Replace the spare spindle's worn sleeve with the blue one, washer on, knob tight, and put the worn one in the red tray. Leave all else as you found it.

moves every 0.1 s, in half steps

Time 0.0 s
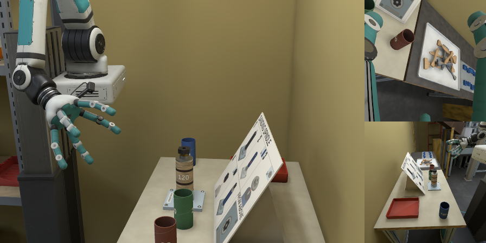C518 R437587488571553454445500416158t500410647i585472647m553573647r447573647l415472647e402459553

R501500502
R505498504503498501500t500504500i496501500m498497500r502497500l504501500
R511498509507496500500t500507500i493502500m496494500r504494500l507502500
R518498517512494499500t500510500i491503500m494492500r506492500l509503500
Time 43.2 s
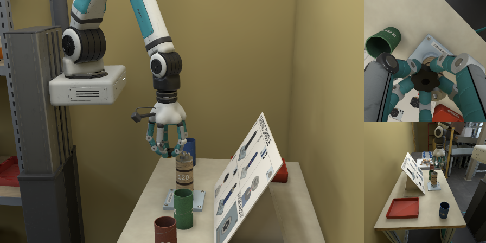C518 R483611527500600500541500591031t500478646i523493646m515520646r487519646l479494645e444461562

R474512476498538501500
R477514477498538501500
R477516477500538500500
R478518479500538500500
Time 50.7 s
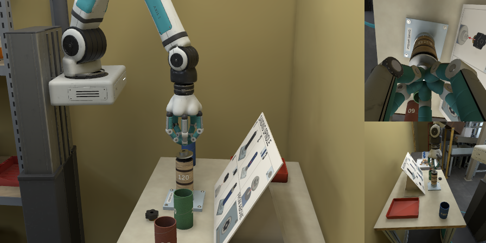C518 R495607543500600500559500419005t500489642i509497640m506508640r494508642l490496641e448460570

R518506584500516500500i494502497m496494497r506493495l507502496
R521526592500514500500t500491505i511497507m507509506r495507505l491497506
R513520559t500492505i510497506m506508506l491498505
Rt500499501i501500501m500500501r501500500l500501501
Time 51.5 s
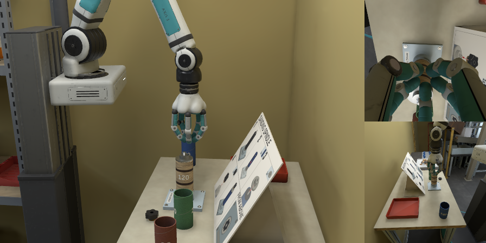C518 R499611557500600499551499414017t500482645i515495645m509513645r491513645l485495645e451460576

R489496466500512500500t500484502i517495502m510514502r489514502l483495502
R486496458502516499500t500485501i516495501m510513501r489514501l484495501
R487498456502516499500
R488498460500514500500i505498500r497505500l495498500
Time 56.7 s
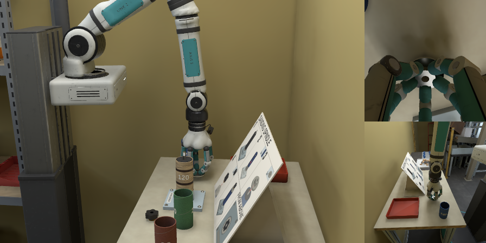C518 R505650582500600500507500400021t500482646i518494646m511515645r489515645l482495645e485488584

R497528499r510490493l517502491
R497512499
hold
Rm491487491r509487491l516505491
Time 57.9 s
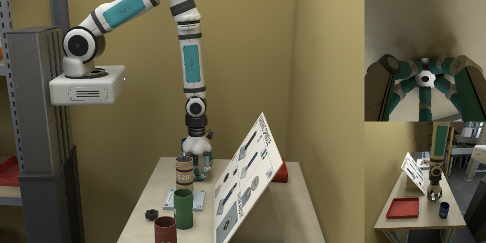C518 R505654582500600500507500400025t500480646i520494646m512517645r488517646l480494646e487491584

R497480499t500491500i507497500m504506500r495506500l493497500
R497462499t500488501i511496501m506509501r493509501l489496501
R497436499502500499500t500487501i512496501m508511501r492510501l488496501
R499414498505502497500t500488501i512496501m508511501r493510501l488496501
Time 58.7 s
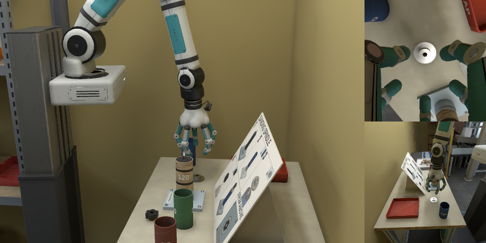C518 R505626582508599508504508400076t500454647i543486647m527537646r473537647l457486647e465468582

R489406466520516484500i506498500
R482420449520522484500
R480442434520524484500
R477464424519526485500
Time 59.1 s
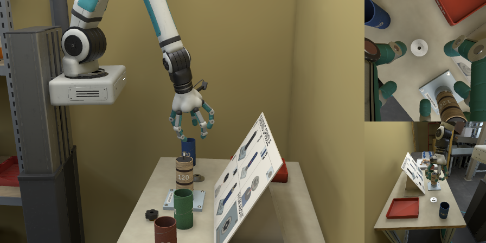C518 R502609572523595521492523403087t500448647i549484647m531542646r469542647l451484647e446458577

R474482416516530484500
R474492411514532485500
R472498408513530487500
R471502406510530486500
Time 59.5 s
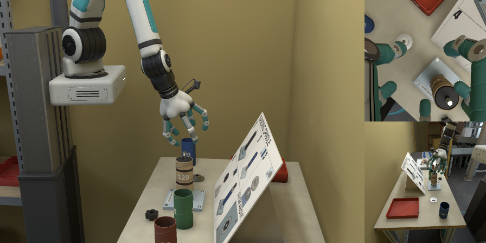C518 R497606554538589525474536410088t500448647i549484647m531542646r469542647l451484647e440458567

R474522419510526483500
R478550435512520482500
R486574458508512487500
R495586482
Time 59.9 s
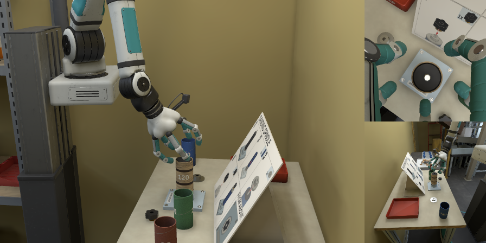C518 R493615540552582525466547419088t500448647i549484647m531542646r469542647l451484647e443467549

R498576501
R498556504
R498530501
R498510501
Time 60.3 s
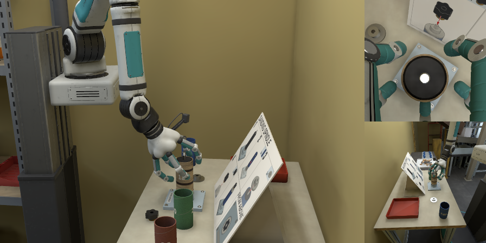C518 R493628539552582525466547418088t500448647i549484647m531542646r469542647l451484647e449477539

hold
hold
hold
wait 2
R499500503
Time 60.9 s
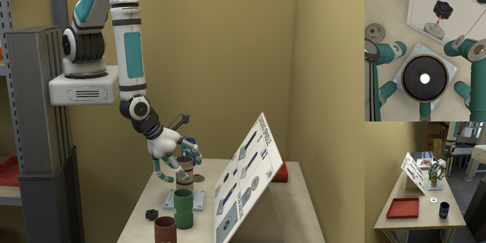C518 R493628539552582525465546418088t500448647i549484647m531542646r469542647l451484647e450477540

hold
hold
R498504501500502500500t500501500i499500500r501500500l501500500
R498508501t500504500i496501500m498497500r503497500l504501500
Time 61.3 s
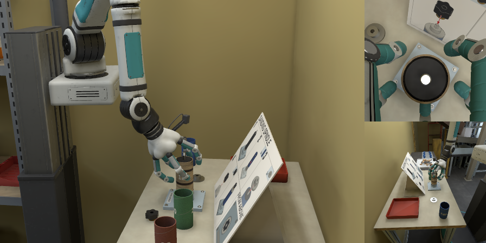C518 R493629540552582524465546419088t500449647i549484647m531542646r469542647l451484647e450477539

R500506500t500508500i493502500m495494500r505494500l507502500
Rt500510500i490503500m494492500r506491500l510503500
Rt500511500i489504500m493491500r506491500l511504500
Rt500511500i489504500m493491500r506491500l511504500
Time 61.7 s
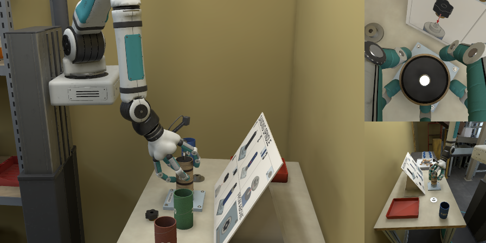C518 R494630540552582524465546419067t500459647i539487647m525534646r476534647l460487647e450478539

Rt500505500i495502500m497496500r503496500l505502500
Rt500500499i499500500m497496500r500500499l505502500
Rt500504498i494501498m498497499r503495498l504501498
Rt500511497i487504495m494491496r508488496l511503496
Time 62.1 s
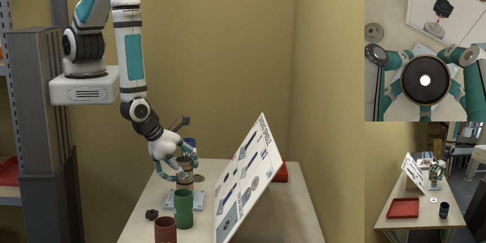C518 R494630540552582524465546419059t500463646i536488647m520528646r477532646l467490646e450478539

Rt500516495i480507492m490486493r512483493l516505493
Rt500516494i479507491m490486493r513482492l517505493
hold
R497498499l515505494
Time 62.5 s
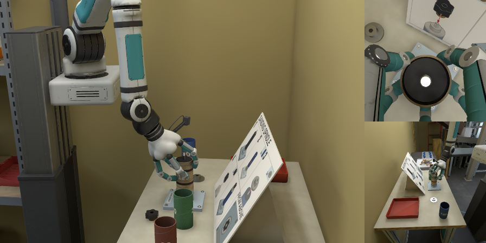C518 R494630540551582524465546418055t500465646i534490646m519527645r478531646l470490645e451478539

Ri479505492
hold
R497496499
R497480499
R497460499
R497432499
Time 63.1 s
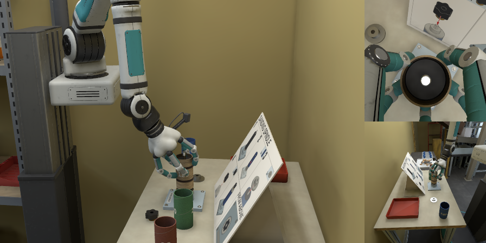C518 R494626540551583524464546418055t500465646i534490646m519527645r478531646l470490645e449475542

R497410499
R497396499
R498390501
R501388502
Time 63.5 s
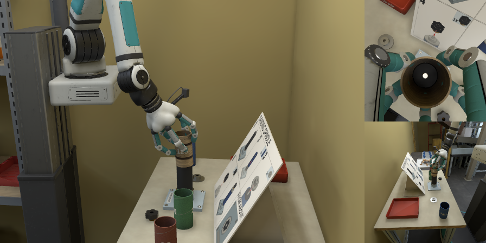C518 R493605540552582524464546418054t500466646i534490646m519527645r478531646l470491645e437460557

R506392506501502502500
R524406525501500504500
R546426544501496504500
R566458559499488506500
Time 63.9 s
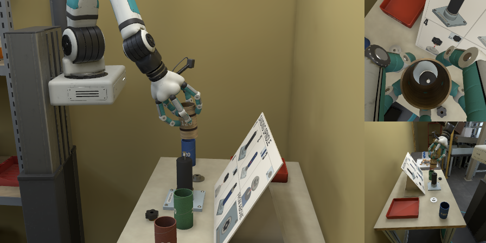C518 R498586545550584524464545418053t500466646i533490646m519527645r479529646l470490646e426453576

R578484565499484506500
R583496569501484504500t500513496i480503492l516505493
R581498570501486504500
R580500572499488503500
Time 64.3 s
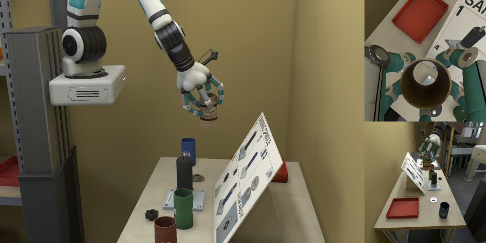C518 R515584559543586528471542414053t500466646i533490646m519527645r479529646l470490645e432453578

R580500572499488503500
R580498572499490503500
R580498572498492504500
R580504572497494502500
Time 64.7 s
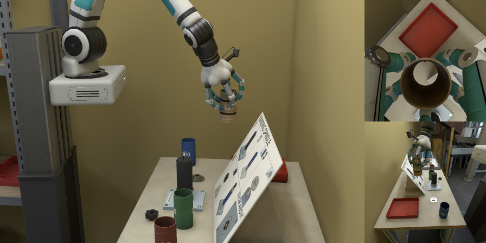C518 R533584575537588529476540412053t500466646i533490646m519527645r479529646l470491645e442456580

R579512570498496501500
R574528566498498501500
R566546559497502502500
R552568549497506502500
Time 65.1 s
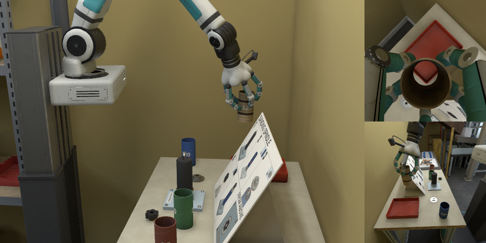C518 R549590590535590528476537410053t500466646i533490646m519527645r479529646l470491645e456462584

R539586536497510502500
R522598521497512502500
R511602509497512499500
R503602501497512499500
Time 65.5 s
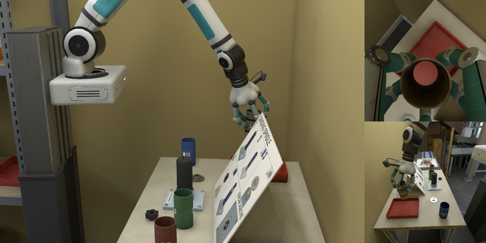C518 R555610596535591523469534411053t500466646i533490646m519527645r479529646l470490645e471472586

R498596497497512499500
R495576496498510501500
R495550496498506501500
R497524495499504498500
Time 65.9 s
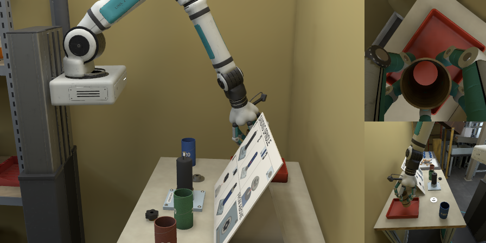C518 R555627596535592519463533413053t500466646i533490646m519527645r479529646l470490645e480482587

Rt500513495i480503492m492486493r512485493l515506493
hold
hold
hold
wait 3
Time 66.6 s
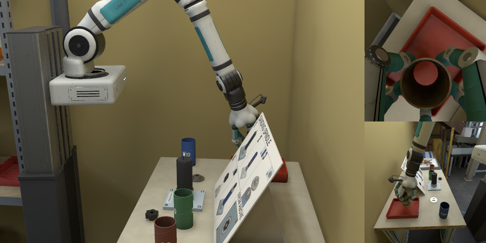C518 R555628595536591519462533414053t500466646i533490646m519527645r479530646l470491645e481483587

hold
R497516499503500498500
R497534502506500494500
R497544502506500491500
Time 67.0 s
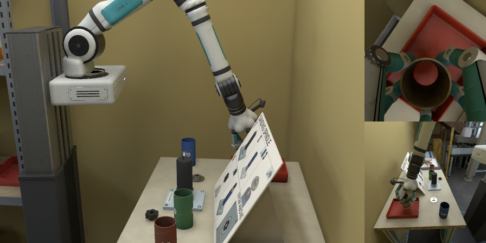C518 R555633596539590521463536414053t500466646i533490646m519527645r479530646l470491645e483485586

R497544502506500491500
R497538499503500493500
R499526498
R497512499
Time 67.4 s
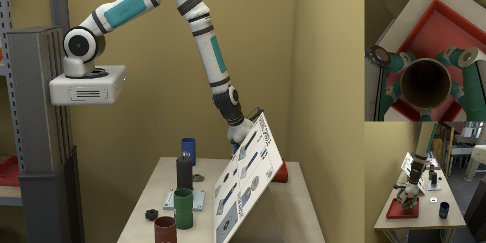C518 R555640596542588522464539415053t500466646i533490646m519526645r479530646l470491645e487491585

R497504499
hold
Rm490487493r511484493l515505493
Rt500510496i484503494m492489495r509487495l513504495
Rt500504498i494501498m497496498r503495498l505502498
R497500499t500499500i500500501m501500500r500501500l499500500
R497500499i501500500m500501500
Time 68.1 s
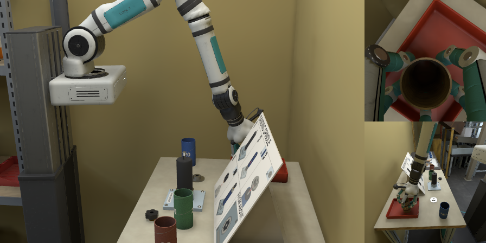C518 R555640596542588522464539415055t500464646i535489647m521527645r479530646l469490646e487492585

Rm500501500r500501500l499500500
Rt500499500i500500499m500501500r499501500l499500500
Rt500498500i502499500m501502500r498502500l497500500
R497498499t500493500i506498500m504506500r495506500l492498500
R497492499t500491500i509497500m506509501r494508500l489496501
R497480499t500489500i510496500m507511501r493509500l487495501
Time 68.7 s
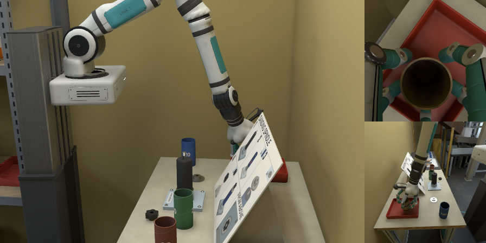C518 R555640596542588522464539415069t500457646i541487647m524533646r475536646l462488646e487491585

R499464498t500489500i511496500m508511501r493509501l488495501
R499440498t500489500i511496500m508510500r493509500l488496500
R496418498t500490500i510497500m507509500r493508500l489496500
R487410502502490499500t500493500m504506500r496505500
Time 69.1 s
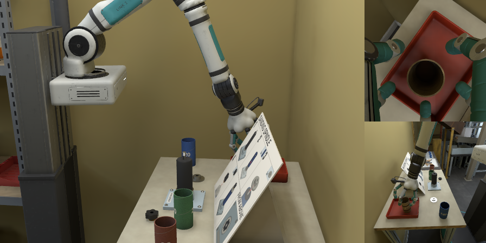C518 R555628596542588522464539415097t500444646i553483647m533545646r467546646l447483647e481483586

R473414506503478501500r498502500
R447436514501470502500
R422462521501466502500
R407482527503464501500
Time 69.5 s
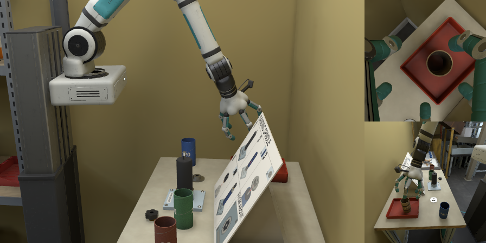C518 R545614599537588531481539410104t500440646i556482647m535548647r465548647l443481647e470471585

R404490529503462498500
R404492529503462498500
R404490529504464499500
R405490528506464498500
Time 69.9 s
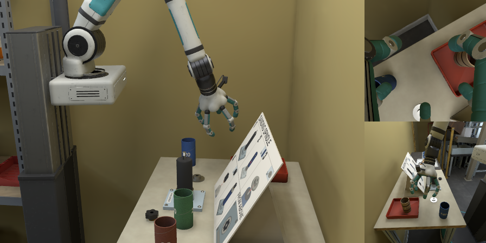C518 R524612606528587541507541409104t500440646i556482647m535548647r465548646l443481647e463466585

R410492527506464498500
R413494525506464498500
R418496524506464498500
R430510521505466497500
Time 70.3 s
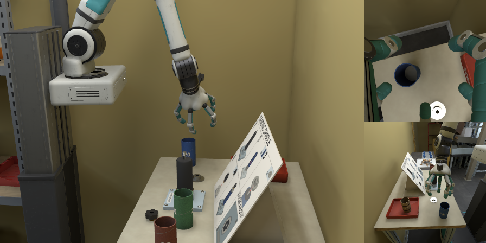C518 R506611612518584551531544416104t500440646i556482647m535548647r465548646l443481647e458463585

R445526515505470497500
R465536509506476498500
R483538504504484499500
R494524499
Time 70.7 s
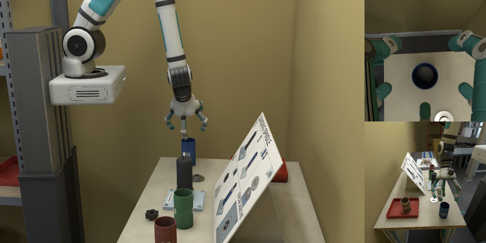C518 R498617615510582556546546424104t500440646i556482647m535548647r465548646l443481647e465468583

R498508497502498499500
hold
R497498499
Rt500502500i499500500m499499500r501499500l501501500
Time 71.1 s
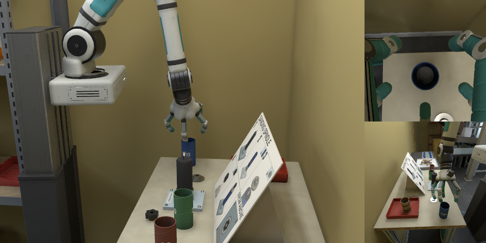C518 R498619615510582557547546425104t500440646i556482647m535548647r465548646l443481647e466469583

R499510498t500505500i495501500m497496500r503496500l505502500
R499524498t500508500i492502500m495493500r505493500l508503500
R499544498t500510500i490503500m494491500r506492500l510503500
R497560499t500511500i489504500m493491500r507491500l511503500
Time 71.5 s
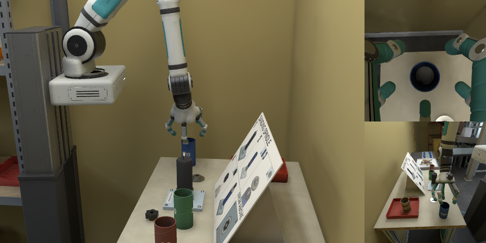C518 R498624615510582557547547425088t500448647i549484647m531542647r469542647l450484647e471473582

R497570499t500511500i489504500m493491500r507491500l511503500
R497568499t500511500i489504500m493491500r507490500l511504500
R498554497t500511500i489504500m493490500r507490500l511504500
R496536498t500503499i495501499m498496499r503496499l505502499
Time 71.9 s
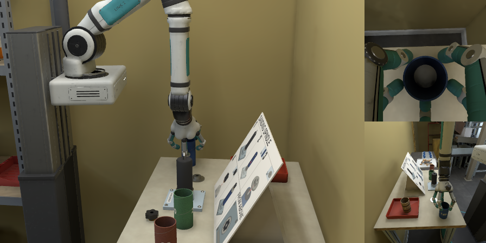C518 R498638615509582557547547425061t500462647i537488647m522531647r477531647l463488647e482485580

R496518498t500507497i490503496m494492496r506492496l510503496
Rt500512495i483505493m491488494r509487494l515505494
Rt500513496i481506493m491487494r509487495l515505494
Rm493489495l512504495
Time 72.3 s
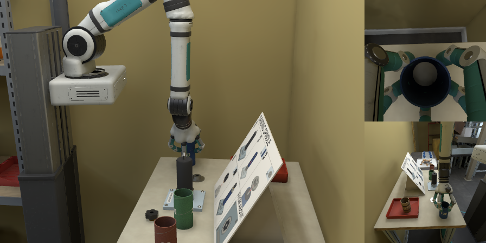C518 R497640615510582557547546425053t500464645i534489645m519526644r479529645l470490644e484488580

R500500500500500500500t500511496i484504494r509487495
hold
hold
hold
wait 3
